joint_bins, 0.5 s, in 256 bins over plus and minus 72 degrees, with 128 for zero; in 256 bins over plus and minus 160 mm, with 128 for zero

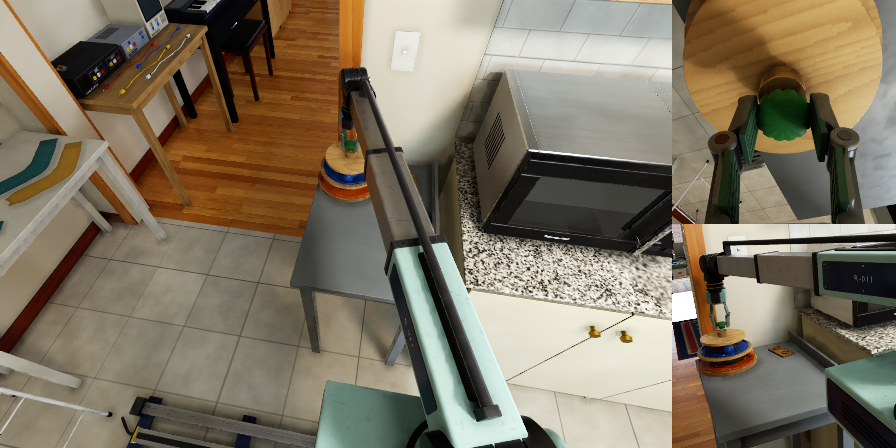R joints -18 90 221 225 0 -89 -146, 914 278 169, 1 0 -100, -28 -96 0, 38. Torso joints 693. Camera 28 182 895, 59 10 -80, 17 -99 0

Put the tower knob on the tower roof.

128 128 128 128 128 128 128 74 128
